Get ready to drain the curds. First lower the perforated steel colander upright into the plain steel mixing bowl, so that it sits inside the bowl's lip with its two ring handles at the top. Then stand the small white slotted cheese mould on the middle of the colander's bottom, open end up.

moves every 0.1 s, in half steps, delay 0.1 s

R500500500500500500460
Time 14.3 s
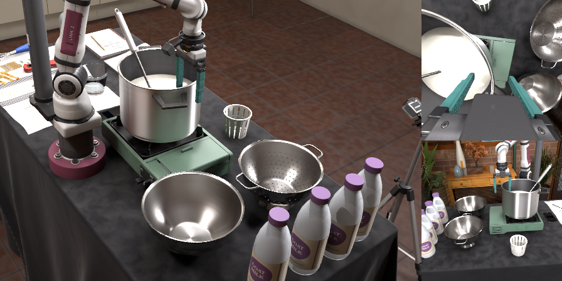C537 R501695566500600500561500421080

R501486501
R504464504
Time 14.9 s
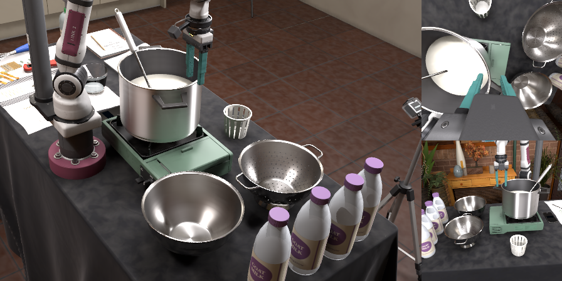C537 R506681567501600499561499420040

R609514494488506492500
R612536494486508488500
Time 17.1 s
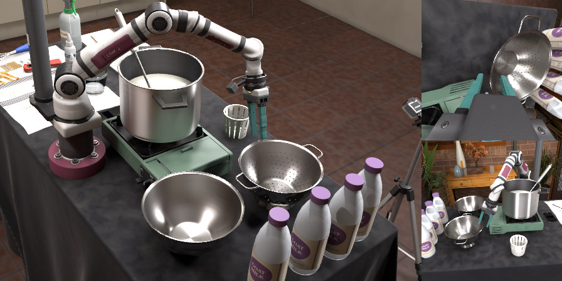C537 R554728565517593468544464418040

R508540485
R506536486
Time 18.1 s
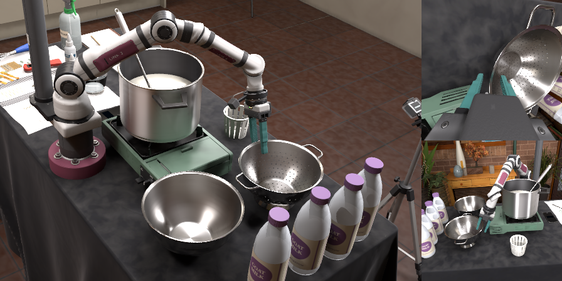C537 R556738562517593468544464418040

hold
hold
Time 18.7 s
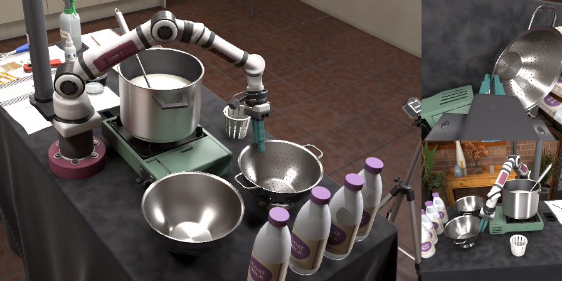C537 R556738562516593468544464418008

R496436496
R493420493497500497500
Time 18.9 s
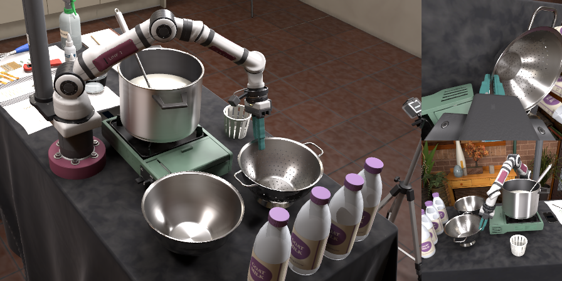C537 R556734562516594469544465417008

R490426493
R490444493
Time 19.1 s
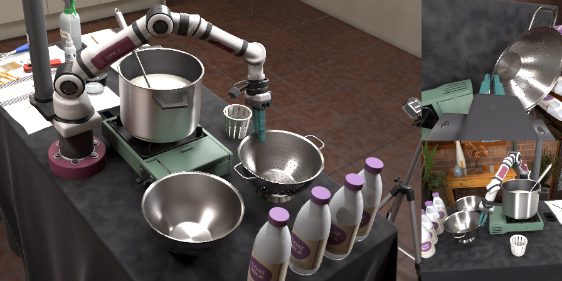C537 R555726561516594469544465417008

R493470493
R499488496
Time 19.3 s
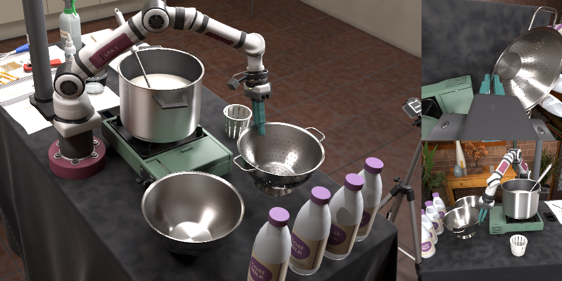C537 R554720561516594469543465417008

hold
hold
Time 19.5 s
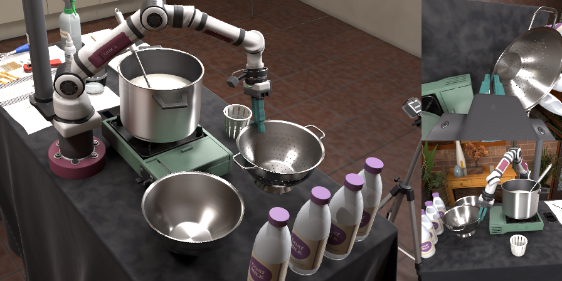C537 R554719560516594469544465417008

R499476493497508497500
R496450484497516497500
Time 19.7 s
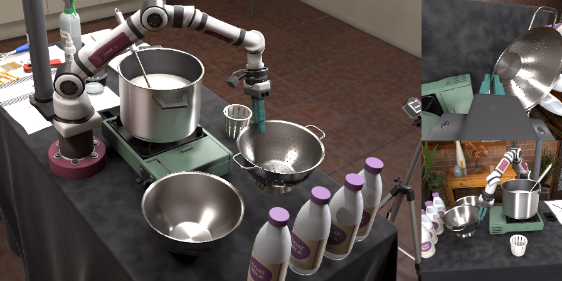C537 R554719560516594468543465417008

R494428476497526497500
R490418469499534499500
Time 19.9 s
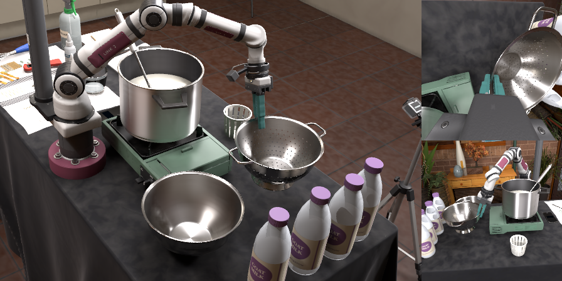C537 R553712558514593467537464414008

R484420463499538499500
R482430460497538497500
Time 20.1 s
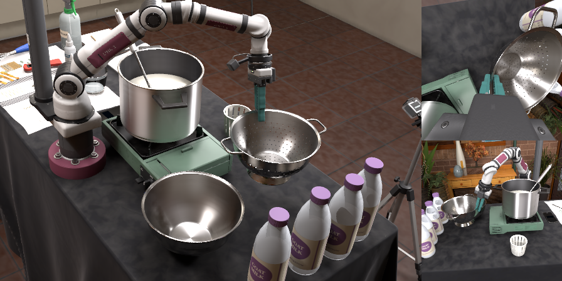C537 R551704555509594466524465410008

R478446455497538497500
R473460454499538499500
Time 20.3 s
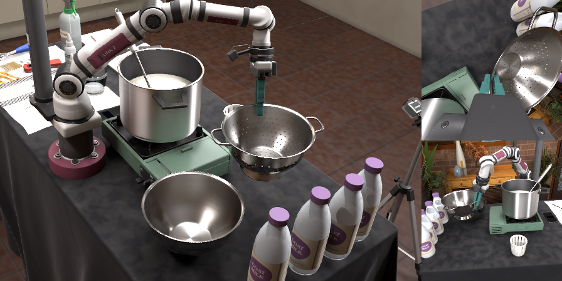C537 R549697551505593465511464407008

R469474449499538499500
R467484446497538500500
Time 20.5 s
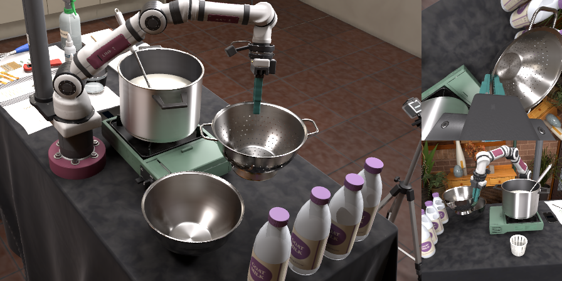C537 R546694546500594465498465406008

R465492442497538500500
R465498439497540500500
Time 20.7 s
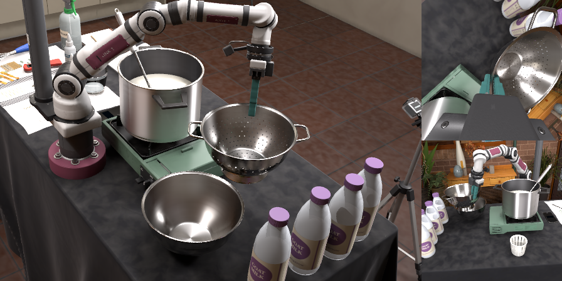C537 R542692540495594466485465407008

R464504438497540500500
R464508435497538500500
